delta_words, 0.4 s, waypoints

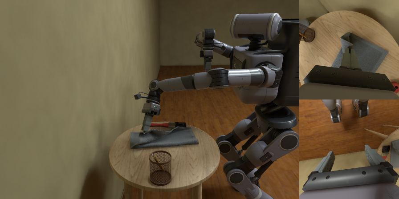R 334 344 1413, 0 100 0, -11 0 -99, 94. L -38 519 1005, -29 83 -48, -40 35 85, 4. Camera 1312, -1 35 94, 100 3 0

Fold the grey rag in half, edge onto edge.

R right 0 L left 23 down 10 away 41 tipnear 9 cw 13 tipright 1 close 4
